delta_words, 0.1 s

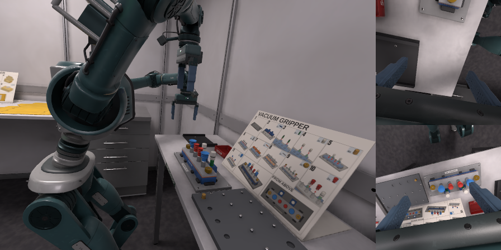R -8 17 602, 0 100 0, -30 0 96, 110. L -2 189 929, -1 100 1, -96 -1 -28, 110. Base. Camera 345, 2 24 97, 99 -10 0

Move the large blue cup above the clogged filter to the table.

R right 1 down 1 near 1 tipaway 0 close 40 L near 1 close 40 B500500500
